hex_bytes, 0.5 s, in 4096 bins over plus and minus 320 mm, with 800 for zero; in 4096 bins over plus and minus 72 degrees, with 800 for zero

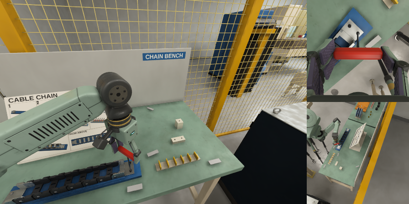R -94 358 244, 0 100 0, 84 0 -54, 79. Base. Head -20 31. Camera 502, 0 52 85, 100 0 0

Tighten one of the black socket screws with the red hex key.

8008087E37FF8013E26B4800800800800800
